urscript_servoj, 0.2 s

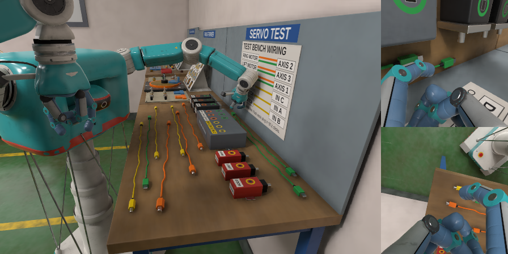R joints 79 76 -42 116 -70 111 153, 377 -302 1088, 0 0 -100, 0 100 0, 0, tips 0 25 79, 32 0 123, 0 32 123, 14 0 93. L joints 95 53 -123 53 97 -92 1, 517 550 918, -34 58 -74, -89 5 45, 0, tips 0 -25 80, 25 0 123, 0 -25 123, 15 0 94. Torso joints 405. Base. Camera 721 -563 1256, -35 85 -39, 93 38 0
servoj([1.3712, 1.3218, -0.7348, 2.0259, -1.2209, 1.9294, 2.6713]) # right
rq_move(255) # right
set_thumb([0.000, 0.025, 0.079]) # right
set_index([0.032, 0.000, 0.123]) # right
set_middle([0.000, 0.032, 0.123]) # right
set_ring([0.014, 0.000, 0.093]) # right
servoj([1.6506, 0.9208, -2.1381, 0.9243, 1.6944, -1.5994, 0.0185]) # left
rq_move(255) # left
set_thumb([0.000, -0.025, 0.080]) # left
set_index([0.025, 0.000, 0.123]) # left
set_middle([0.000, -0.025, 0.123]) # left
set_ring([0.015, 0.000, 0.094]) # left
set_torso([0.405])
set_base([0.000, 0.000, 0.0000])

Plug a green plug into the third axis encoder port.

set_thumb([0.000, 0.023, 0.084]) # right
set_ring([0.018, 0.000, 0.085]) # right
servoj([1.6380, 0.9168, -2.1355, 0.9202, 1.6915, -1.5905, 0.0219]) # left
set_thumb([0.000, -0.023, 0.085]) # left
set_ring([0.019, 0.000, 0.086]) # left
set_base([0.000, 0.000, 0.0003])
